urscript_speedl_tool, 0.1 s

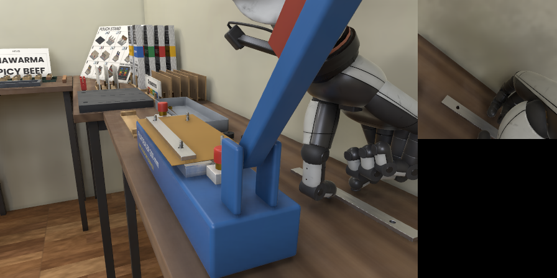R 180 202 379, 0 100 0, 91 0 42, 15, tips 24 41 155, 24 93 156, 9 62 105, -14 57 94, -30 56 84. Base. Camera 205, 0 31 95, 100 0 0

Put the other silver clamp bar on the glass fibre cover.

speedl(in_tool([0.000, -0.001, 0.013, 0.00, 0.00, 0.00]), a=5)
rq_move(226)
set_thumb([0.000, 0.000, 0.000])
set_index([0.000, 0.000, 0.000])
set_middle([0.000, 0.000, 0.000])
set_ring([0.000, 0.000, 0.000])
set_little([0.000, 0.000, 0.000])
set_base([0.000, 0.000, 0.00])
